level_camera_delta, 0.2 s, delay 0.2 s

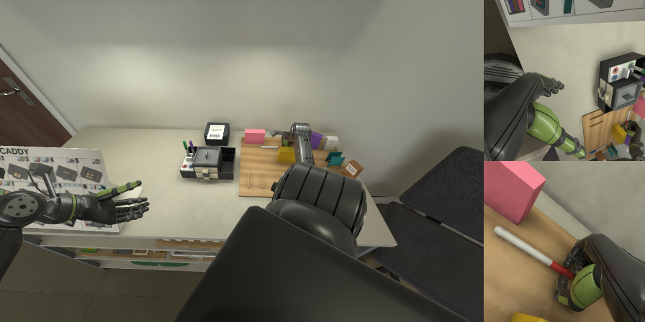R 220 617 660, 0 100 0, 3 0 100, 5, tips 18 32 106, 18 60 107, 6 43 74, -10 40 66, -21 39 59. L -300 438 274, 83 20 52, 28 -96 -8, 96, tips 15 12 123, 21 -106 124, 4 -106 125, -13 -107 122, -28 -104 102. Base. Head -58 47. Camera 621, 0 73 68, 100 0 0

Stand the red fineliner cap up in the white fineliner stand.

R500496499500500500497t500502500i500497500m500501501r500500500l500500500 L500500500t500500500i500500500m500500500 B500500500
